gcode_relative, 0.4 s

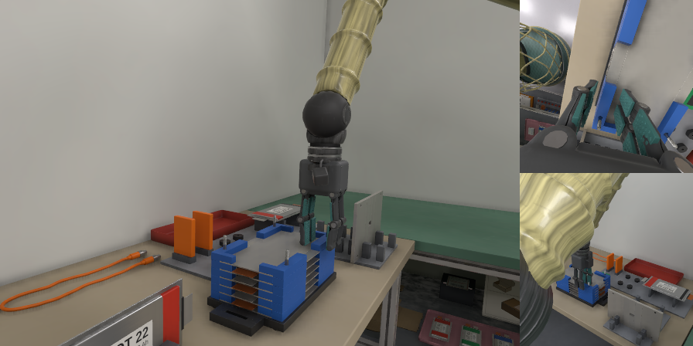R 656 -54 928, -1 0 -100, 96 -27 -1, 40. Base. Camera 596 612 1130, 27 -96 -13, -96 -27 3

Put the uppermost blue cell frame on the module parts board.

G91 G1 X-0.4 Y0.3 Z-0.8 A0.0 B0.0 C0.0 S0.0
